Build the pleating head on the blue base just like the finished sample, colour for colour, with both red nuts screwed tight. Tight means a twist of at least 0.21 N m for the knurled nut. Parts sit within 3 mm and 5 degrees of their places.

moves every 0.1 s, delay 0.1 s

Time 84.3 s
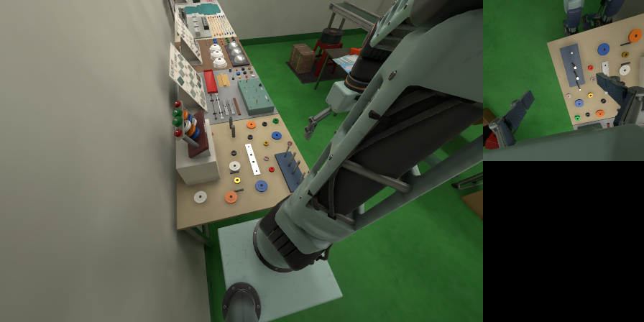C556 R579603351500600501403501476138e541497279

hold
B497498503
B489492512
B479485524
B470477535
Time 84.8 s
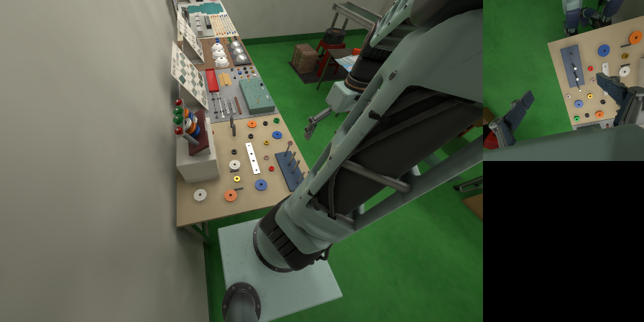C556 R579603351501600501403501476138e541497279

B463472543
B458468548
B455466551
B455466551
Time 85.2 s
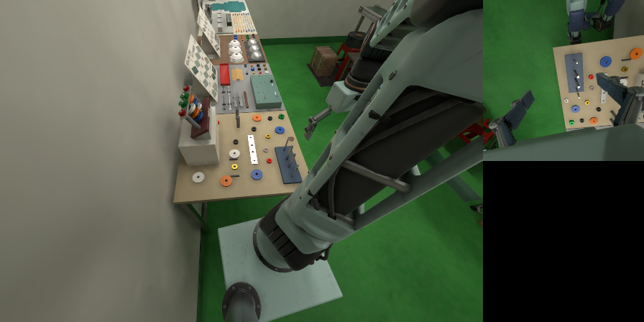C556 R579603351501600501403501476138e541497279

B460469547
B466473541
B472479532
B482486521
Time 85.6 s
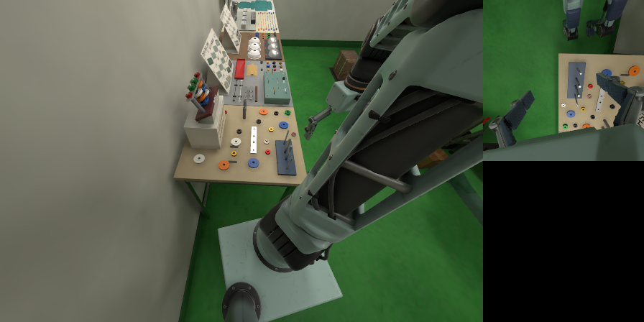C556 R579603351500600501403501476138e540497280

B492494510
B498498503
B498496504
B496492509
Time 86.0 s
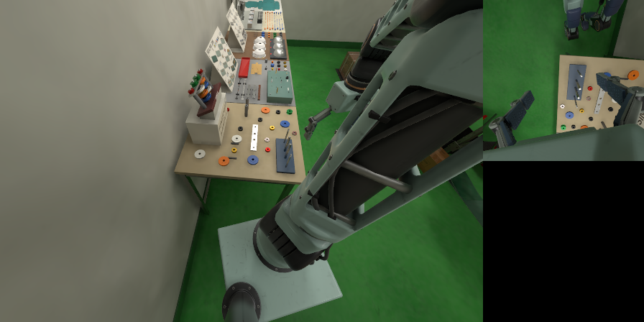C556 R579603351500600501403501476138e541497279

B494488513
B491484516
B489480520
B488476524
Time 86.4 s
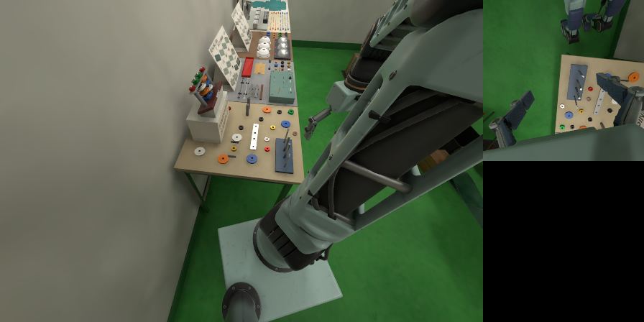C556 R579603351501600501403501476138e540497279

B487474527
B485471530
B484469532
B484467534
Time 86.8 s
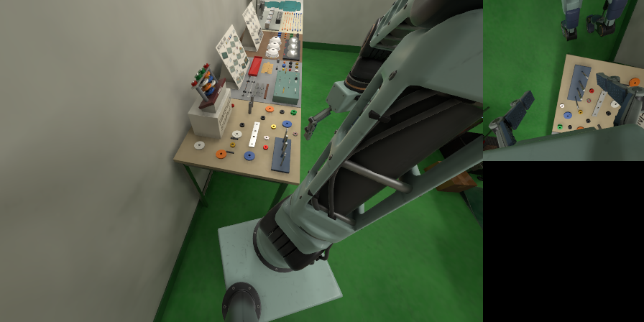C556 R579603351500600501403501476138e540497280

B483465537
B482464538
B481462540
B482462539
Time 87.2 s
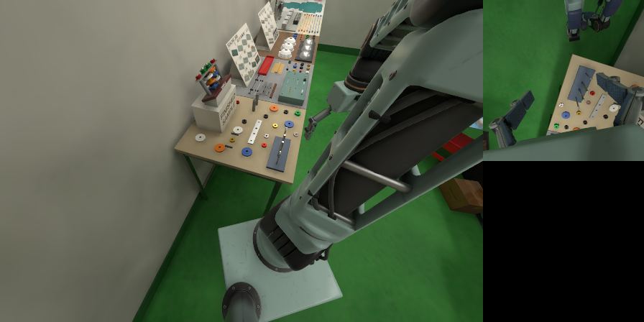C556 R579603351500600501403501476138e539497280

B482462539
B481462539
B481462540
B482463539
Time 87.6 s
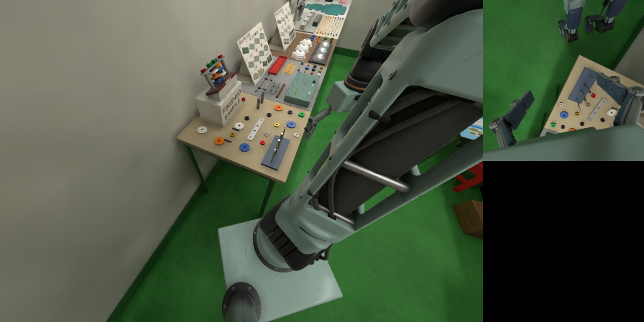C556 R579603351500600501403501476138e539497280

B483464537
B483466535
B484468534
B485470532
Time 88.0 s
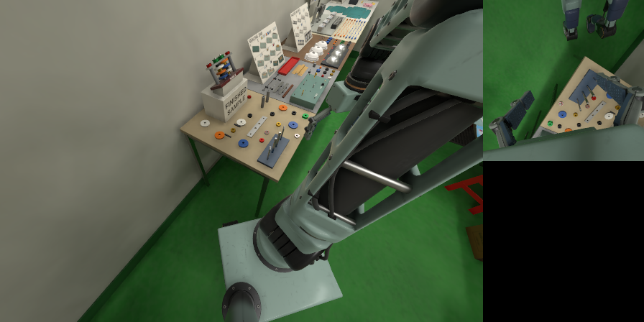C556 R579603351500600501403501476138e539497279

B487473528
B488477524
B489480521
B491483518
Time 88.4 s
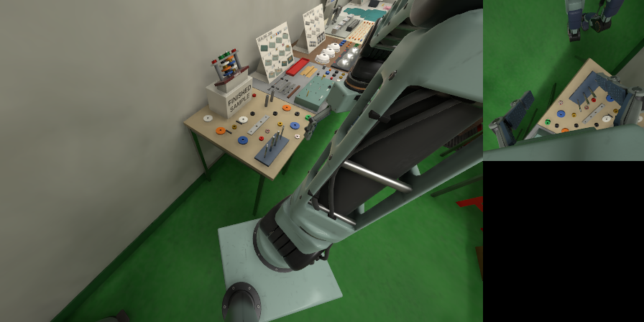C556 R579603351500600501403501476138e541497279

B493486514
B495490510
B497494506
B499498503
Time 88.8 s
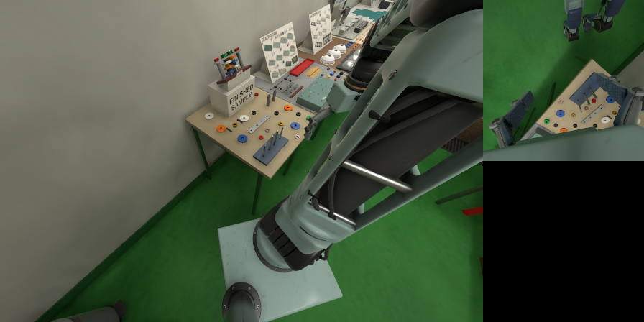C556 R579603351500600501403501476138e541497279

B500498503
B500495505
B499491508
B499487511
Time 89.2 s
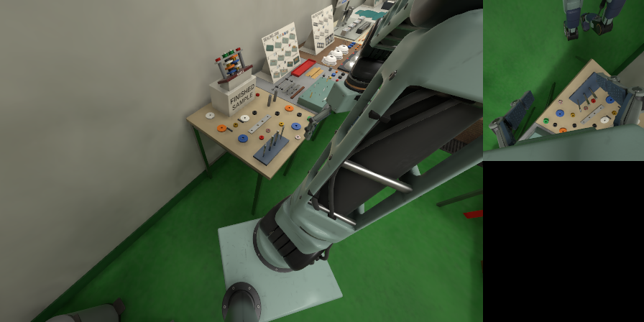C556 R579603351500600501403501476138e541497279

B499484515
B499481518
B499478521
B500475524
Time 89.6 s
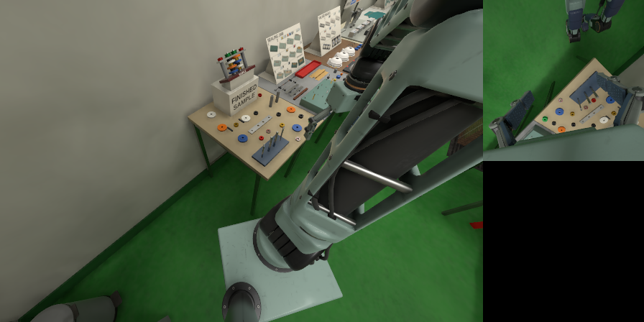C556 R579603351500600501403501476138e540497279

B500472527
B499470528
B499468530
B500467532
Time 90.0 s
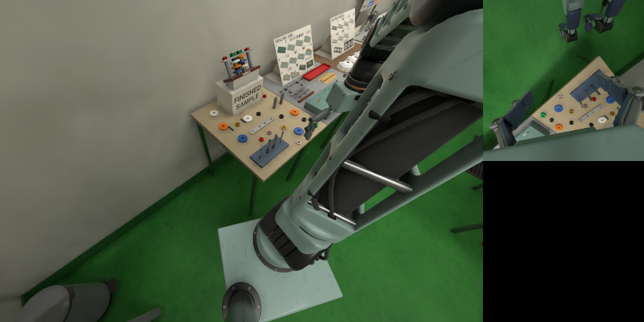C556 R579603351500600501403501476138e540497279

B500465534
B499464535
B499463535
B499461536
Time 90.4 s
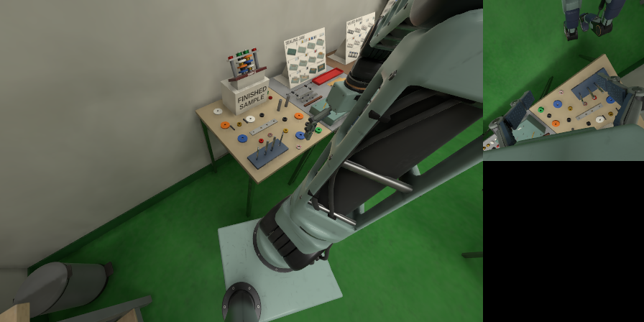C556 R579603351500600501403501476138e541497279

B500461536
B500462536
B500463536
B499464535
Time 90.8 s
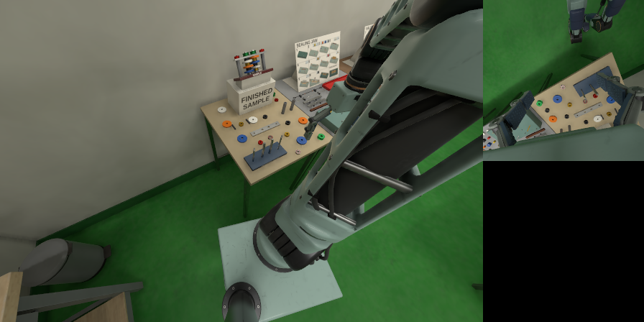C556 R579603351500600501403501476138e539497278

B499465534
B499466533
B500467531
B500469529
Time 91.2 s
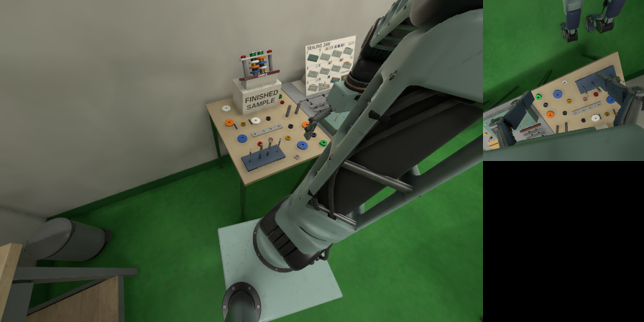C556 R579603351500600501403501476138e539497279

B499471527
B499474525
B499478521
B500481518
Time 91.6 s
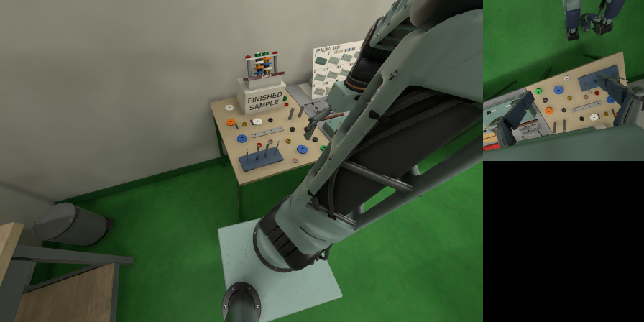C556 R579603351500600501403501476138e540497279

B500484516
B499487513
B499490509
B500494505
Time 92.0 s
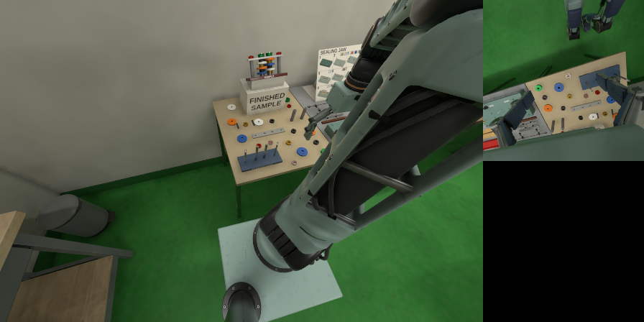C556 R579603351500600501403501476138e541497279

hold
hold
hold
hold
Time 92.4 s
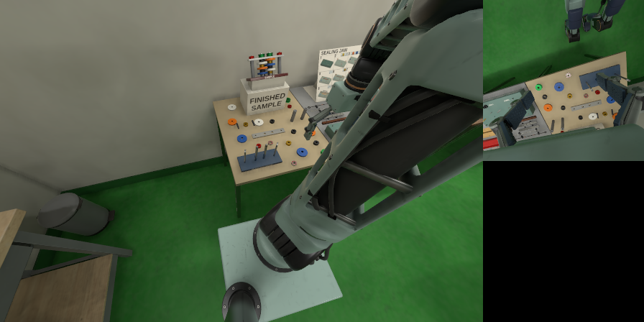C556 R579603351500600501403501476138e541497279

hold
hold
B502496500
B504492501
B506488501
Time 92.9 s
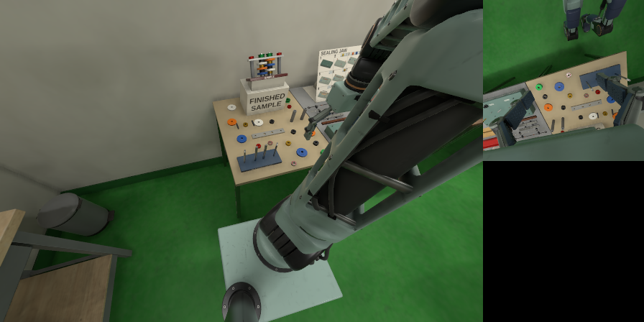C556 R579603351500600501403501476138e541497279

B507483501
B509479502
B511476502
B513473502
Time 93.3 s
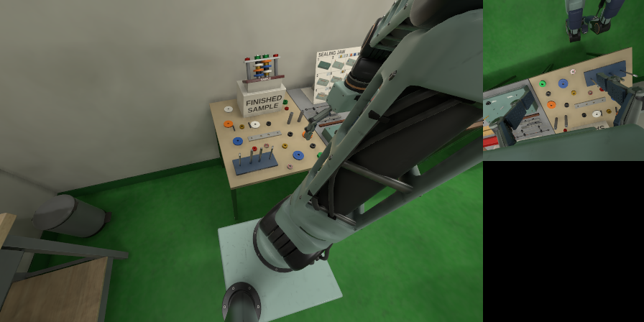C556 R579603351500600501403501476138e540497278

B514470503
B515468503
B516466503
B517464503
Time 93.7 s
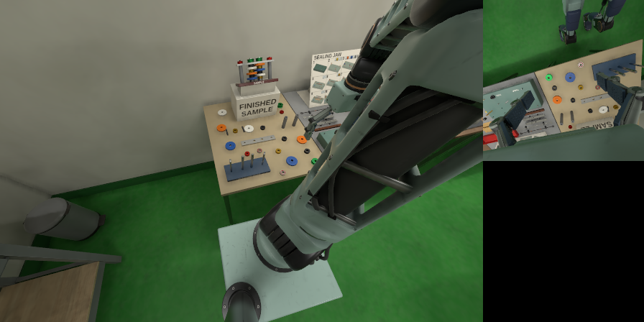C556 R579603351500600501403501476138e539497278

B517463503
B517462503
B517463503
B517464503
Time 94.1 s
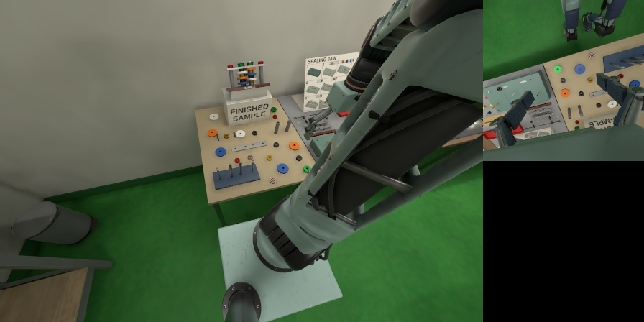C556 R579603351500600501403501476138e539497278

B516465503
B515467503
B514469503
B514470503
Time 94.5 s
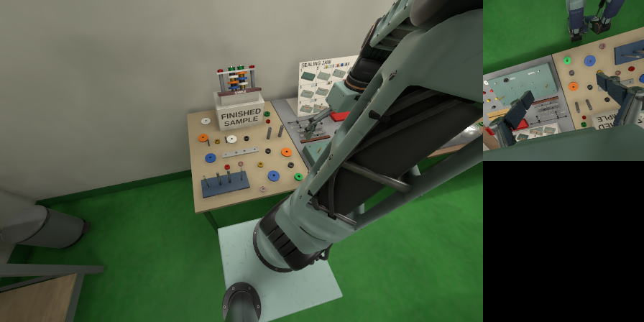C556 R579603351500600501403501476138e540497278

B512474502
B511477502
B509481502
B507484502
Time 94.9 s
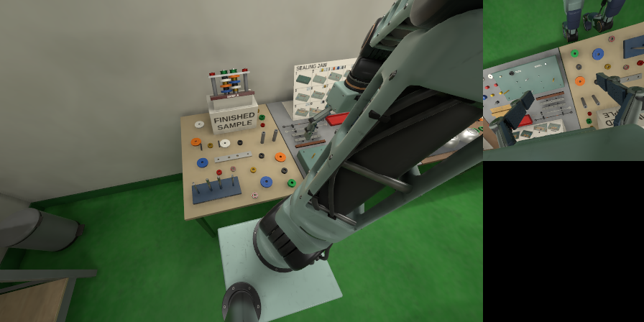C556 R579603351500600501403500476138e540497278

B505489501
B503493500
hold
hold
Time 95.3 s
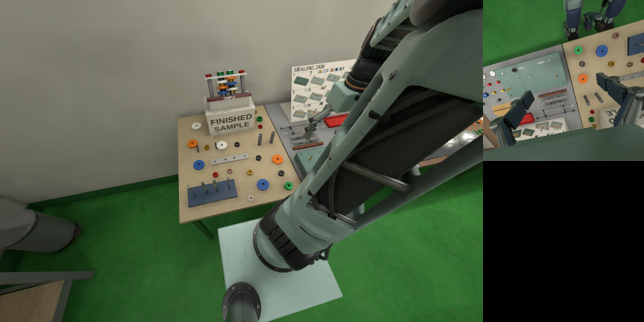C556 R579603351500600501403500476138e541497279

hold
hold
hold
R496504506499501500460
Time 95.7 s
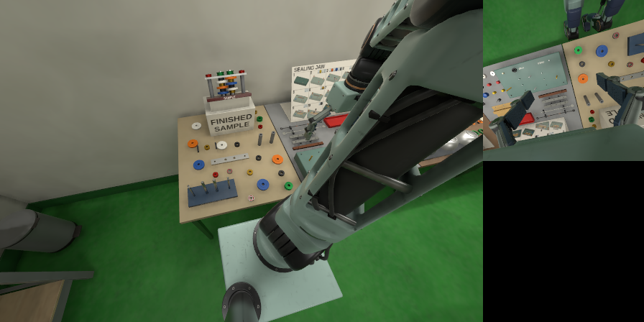C556 R579603351500600501403501476138e541497279

R491509514499505500460
R486515524499514500460
R481520530500524500460
R477524536500533499460
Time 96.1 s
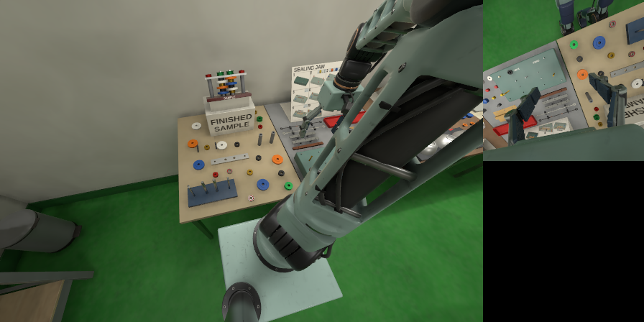C556 R574608359500600500400500492106e545498284

R476525539500539499460
R475526540501541500460
R475526540501541500468
R475526541501542499500
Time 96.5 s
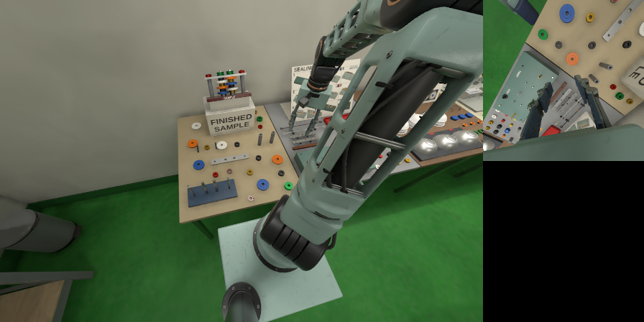C556 R563619375500600499413500549048e550504299

R475525540501541499500
R475525539501540499500
R477524537501537499500
R481522532502526500500
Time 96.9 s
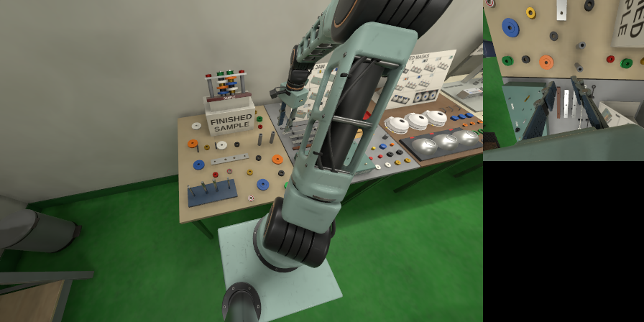C556 R552631393500600498456502590038e548513317

R486519524502515500500
R492515515501507500500e500512514
R496511507501502500500
R499506502
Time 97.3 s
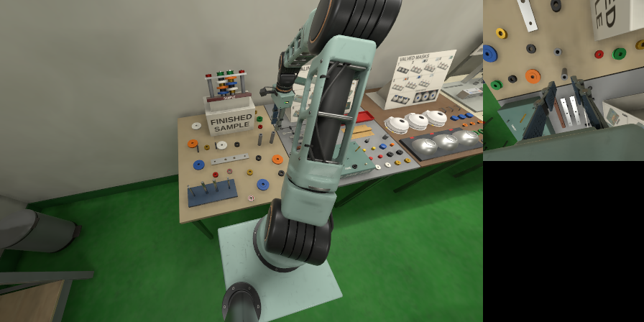C556 R546639402500600499476501597038e545521328

hold
R500500500
hold
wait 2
R500507500
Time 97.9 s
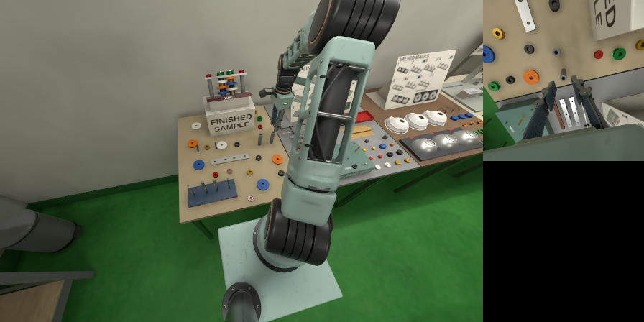C556 R546640402500600500476500597038e545521329

R500514500
R500521500
R500523500
R500523500
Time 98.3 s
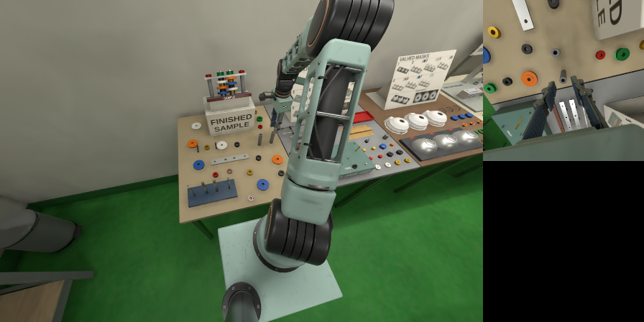C556 R546645402500600500476500597038e545524331

R500519500
R500513499
R500508500
R500504500
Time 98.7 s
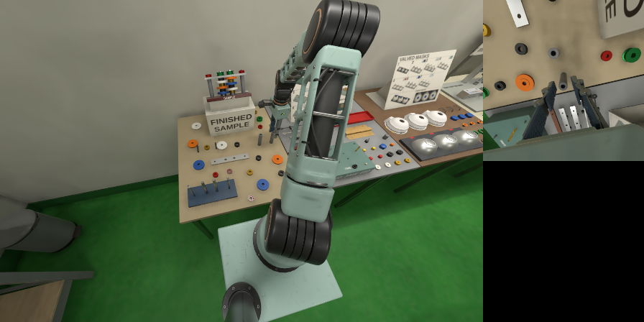C556 R546654402500600500476500597038e545527335

hold
hold
R500500500500500500471
hold
hold
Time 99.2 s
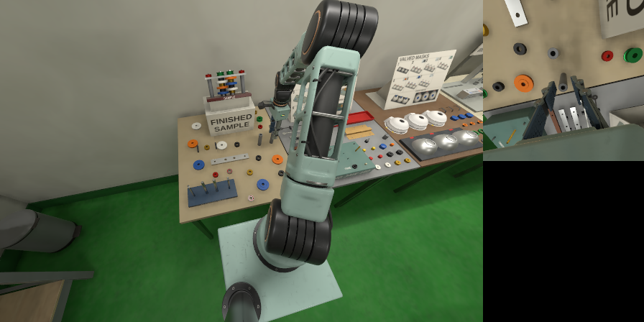C556 R546655402500600500476500597038e545528335

hold
hold
hold
R500498500
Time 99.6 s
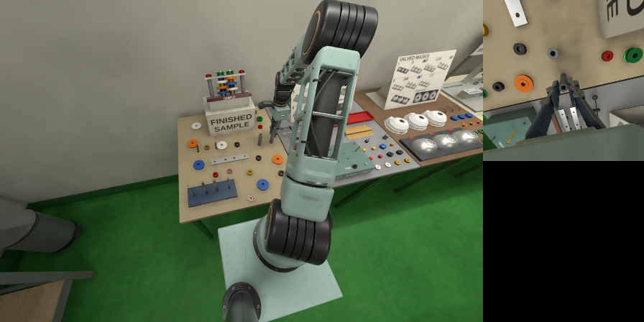C556 R546655402500600500476500597019e545528335

R500491500
R499483499
R494475495
R488471489
